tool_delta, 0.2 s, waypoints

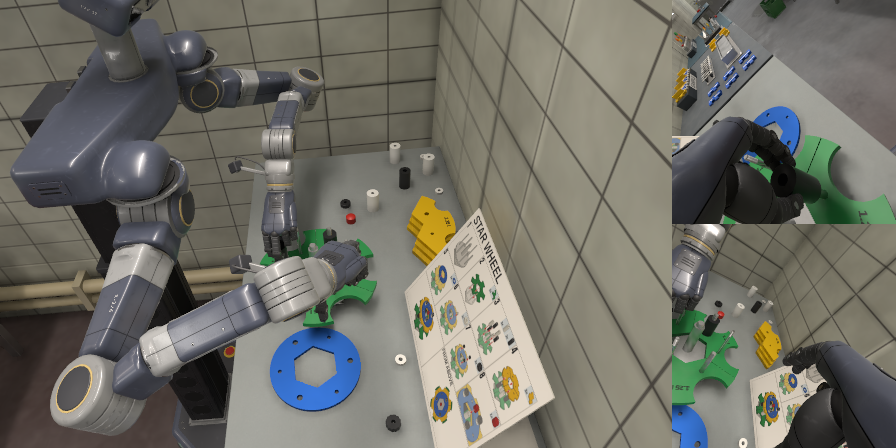R -46 659 535, 9 98 20, 41 -21 89, 96, tips 15 -12 123, 24 106 124, 6 106 126, -10 40 66, -21 39 60. L -193 813 781, 1 100 -1, 9 1 100, 25, tips 15 -26 124, 24 -65 125, 6 -66 125, -10 -43 56, -22 -42 50. Base. Camera 974, -5 69 72, 100 7 0

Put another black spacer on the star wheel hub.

R500500500t499500500i500500500m500500500r500500500l500500500 L501501540500500500485t501479494i499510497m500510496r500501500l501500500 B500500500
